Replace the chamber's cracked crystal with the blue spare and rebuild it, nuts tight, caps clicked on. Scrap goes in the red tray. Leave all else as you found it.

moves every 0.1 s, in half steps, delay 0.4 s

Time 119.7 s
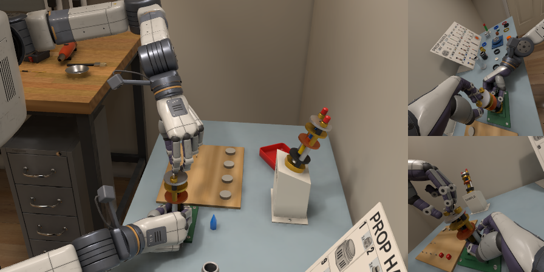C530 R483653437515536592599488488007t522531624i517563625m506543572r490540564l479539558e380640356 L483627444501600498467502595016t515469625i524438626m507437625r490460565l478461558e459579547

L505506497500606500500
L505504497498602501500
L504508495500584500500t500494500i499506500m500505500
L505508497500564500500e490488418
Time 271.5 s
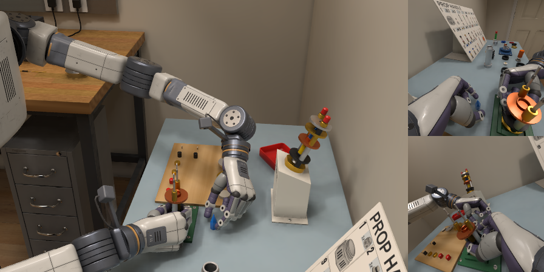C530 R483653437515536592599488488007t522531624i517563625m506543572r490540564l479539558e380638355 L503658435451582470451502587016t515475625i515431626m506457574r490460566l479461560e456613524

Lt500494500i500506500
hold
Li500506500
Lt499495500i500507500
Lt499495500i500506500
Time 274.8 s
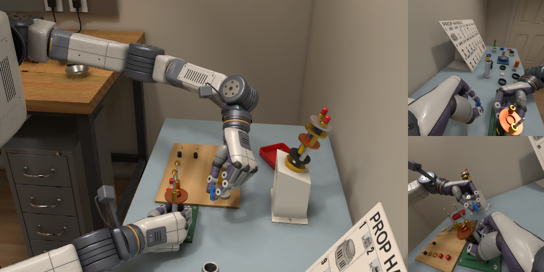C530 R483653437515536592599488488007t522531624i517563625m506543572r490540564l479539558e380638355 L503636436451582470450502587002t515466624i516443626m506455562r490457556l478458551e459601530

L436458515499454503500
L441482512498458501500
L451502509499466503500
L469520505499476503500e492474524
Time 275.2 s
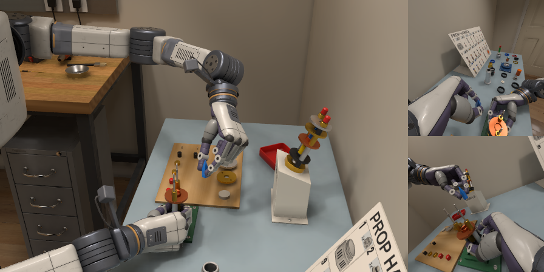C530 R483653437515536592599488488007t522531624i517563625m506543572r490540564l479539558e380638355 L496621437458582462435502576002t515466624i516443626m506455562r490457556l478458551e459591546

L483534502499486503500
L496542500
L502548499501498502500
L504546498
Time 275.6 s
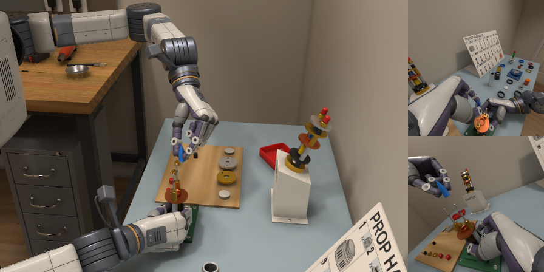C530 R483653437515536592599488488007t522531624i517563625m506543572r490540564l479539558e380638355 L485618439470582452417503556002t515466624i516443626m506455562r490457556l478458551e457582557

L504546498
L504544498
L504542500
L504532500
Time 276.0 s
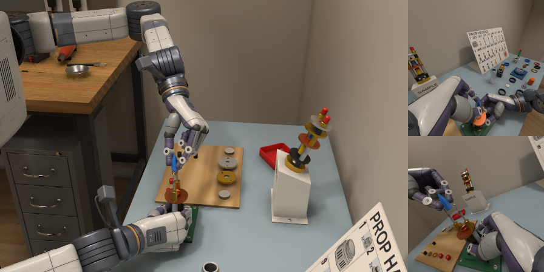C530 R483653437515536592599488488007t522531624i517563625m506543572r490540564l479539558e380638355 L483626439471582450415502552002t515466624i516443626m506455562r490457556l478458551e456585557

L506522499e500504500
L506514499
hold
L504506498
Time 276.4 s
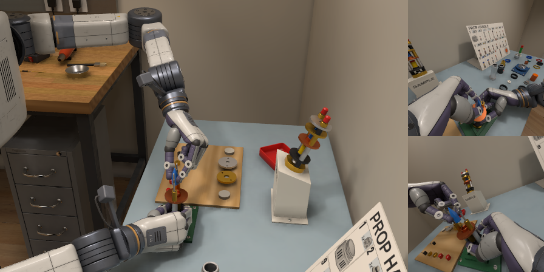C530 R483653437515536592599488488007t522531624i517563625m506543572r490540564l479539558e380638355 L483634439471582450415502553002t515466624i516443626m506455562r490457556l478458551e457590557

hold
hold
hold
hold
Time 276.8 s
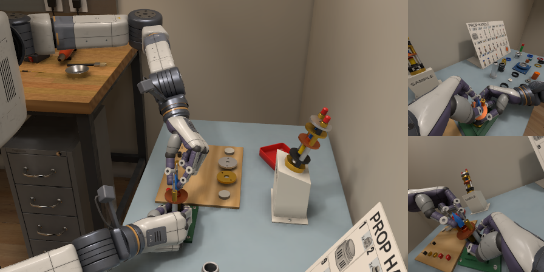C530 R483653437515536592599488488007t522531624i517563625m506543572r490540564l479539558e380638355 L483636439471582450415502553002t515466624i516443626m506455562r490457556l478458551e457590557

L504504498
L504506498
L504510498
L504512500
L504512500
L504512500
L504512498
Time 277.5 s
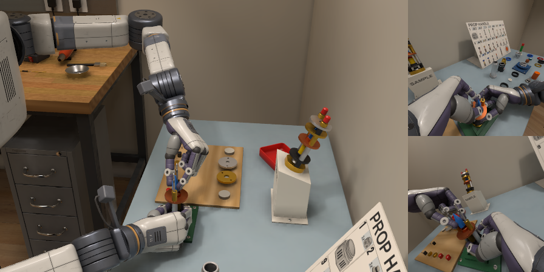C530 R483653437515536592599488488007t522531624i517563625m506543572r490540564l479539558e380638355 L483637439471582450415502552002t515466624i516443626m506455562r490457556l478458551e457590556

L504510498
hold
hold
hold
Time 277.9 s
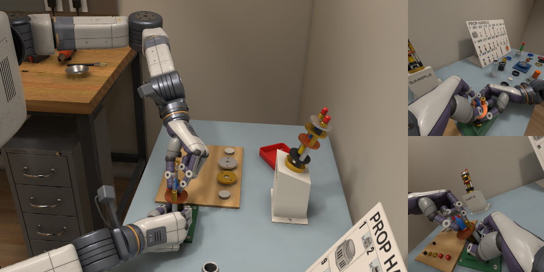C530 R483653437515536592599488488007t522531624i517563625m506543572r490540564l479539558e380638355 L483638439471582450415502552002t515466624i516443626m506455562r490457556l478458551e457591556

Lt501494498i501506498
Lt500501500i500501500
Lt500502500i500498500
Lt500504500i500496500
Lt500509500i499489500m500500502r500501502l500501501
Li499489500m500503504r501503503l501503503
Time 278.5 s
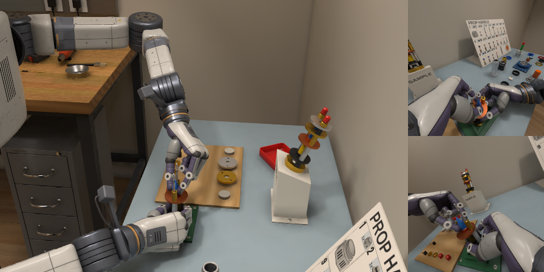C530 R483653437515536592599488488007t522531624i517563625m506543572r490540564l479539558e380638355 L483639439471582450415502552003t515467624i516442626m506455562r490457556l478458551e457592556

Lt500504500i499493500m500502508r500502506l501502505
Lm500501504r500501504l501501503
Lm500501504r500500503l500500502
Lm500500505r500499504l500500502
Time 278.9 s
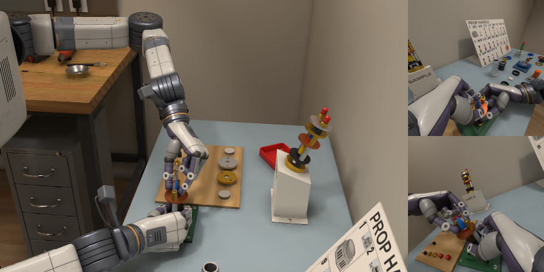C530 R483653437515536592599488488007t522531624i517563625m506543572r490540564l479539558e380638355 L483639439471582450415502552013t515473625i515436626m506455563r490458557l478459551e457592556

L504500500
L504494500m500499504
L504482498r500500502l501500502
L504470498r500501501
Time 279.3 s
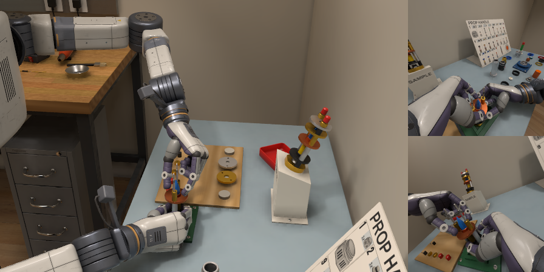C530 R483653437515536592599488488007t522531624i517563625m506543572r490540564l479539558e380638355 L483639439471582450415502553016t515475625i515431626m507458570r490460562l478461556e457592556

L504462498r500501501
L504460500l500500501
L504458500
L504458500e498470505
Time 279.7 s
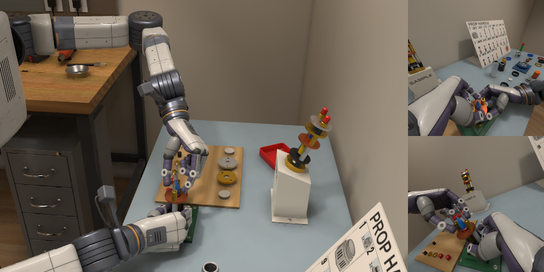C530 R483653437515536592599488488007t522531624i517563625m506543572r490540564l479539558e380638355 L483636439471582450415502552016t515475625i515431626m507457574r490459565l479461558e457591556

L504460498t500511500i500490500
L504462498t500517500i500484500
L507466505502500499500
L516472514507500496500
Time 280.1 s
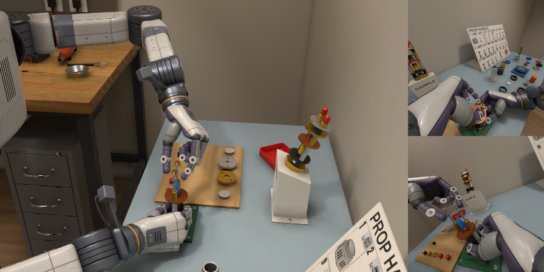C530 R483653437515536592599488488007t522531624i517563625m506543572r490540564l479539558e380638355 L483626439472582450415502552016t515475625i515431626m507457574r490460566l479461559e457585557

L525484528512500494500
L537498542518500491500
L547510557522498486500
L555522568528498484500e491478518
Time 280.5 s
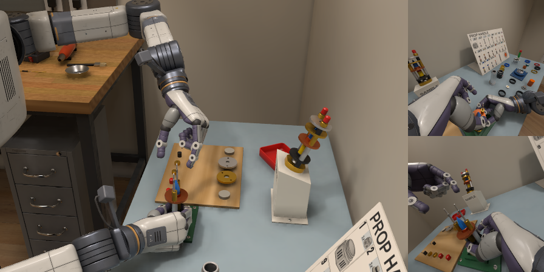C530 R483653437515536592599488488007t522531624i517563625m506543572r490540564l479539558e380638355 L484619440473583451415503552040t515491625i515416626m507457574r490460566l479461559e456581557

L560534575531498482500e491482518
L561544576533500481500e492486515
L563556576532500479500
L560566573530500480500
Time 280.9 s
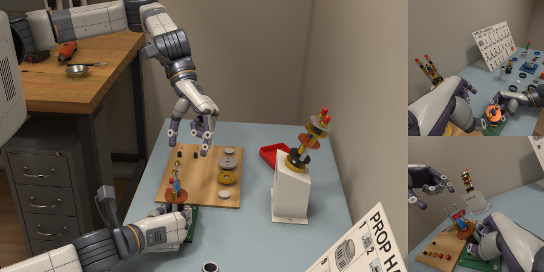C530 R483653437515536592599488488007t522531624i517563625m506543572r490540564l479539558e380638355 L492620452481591464415502552041t515492624i515415626m507457574r490460566l479461559e455577561

L552576563528498484500
L543584554525498487500
L533584539518500491500e504524498
L524578526511500495500e504526495
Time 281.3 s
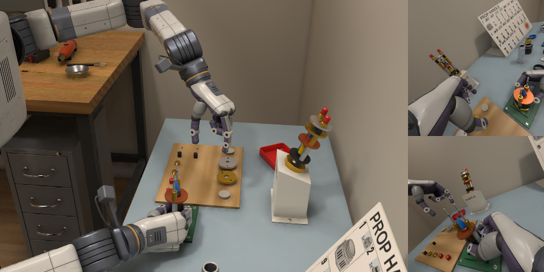C530 R483653437515536592599488488007t522531624i517563625m506543572r490540564l479539558e380638355 L504630468494599485415503552041t515492624i515415626m507457574r490460566l479461559e453576564

L515564512504500495500e503522496
L506554504
L504538500
L504524498
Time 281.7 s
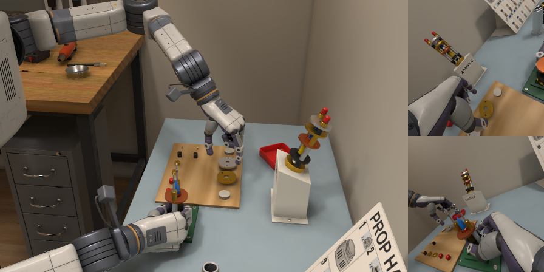C530 R483653437515536592599488488007t522531624i517563625m506543572r490540564l479539558e380638355 L511646477501600498415502552041t515492624i515415626m507457574r490460566l479461559e454581564

L504514498
L504510498
hold
hold
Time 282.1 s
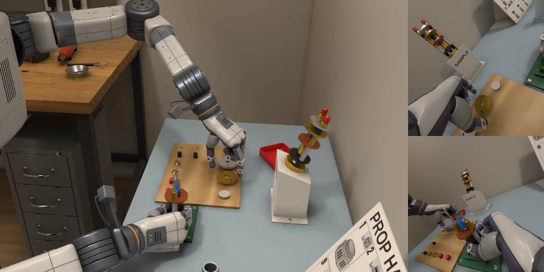C530 R483653437515536592599488488007t522531624i517563625m506543572r490540564l479539558e381638354 L511654478502600498415502552041t515492624i515415626m507457574r490460566l479461559e454585563

hold
L503508496
L504512494
L504518494
L504518495
L504516498
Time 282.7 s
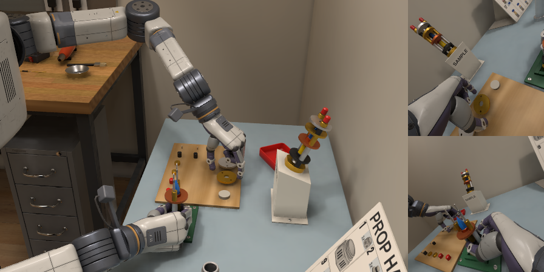C530 R483653437515536592599488488007t522531624i517563625m506543572r490540564l479539558e381638354 L511655478502600498415503552041t515492624i515415626m507457574r490460566l479461559e454585563

L504510500
hold
hold
Lt500495500i500503500
